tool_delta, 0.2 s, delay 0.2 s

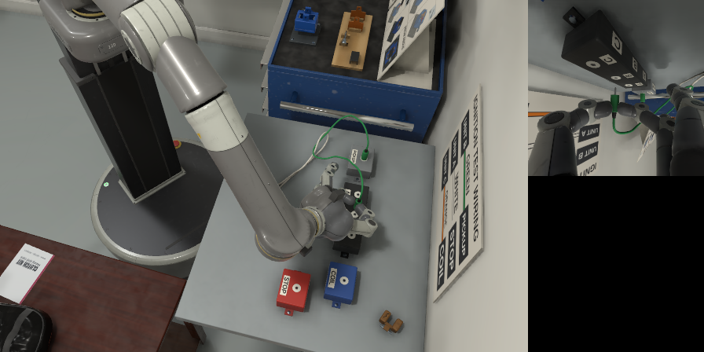R 189 892 517, 62 57 54, -66 1 75, 7, tips 0 -18 158, 30 93 177, 0 12 161, -30 94 177. Base. Camera 976, -2 83 55, 100 2 0

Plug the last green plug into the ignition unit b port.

R515500509502496499493t500509494i500500500m500486492r500499500 B500500500
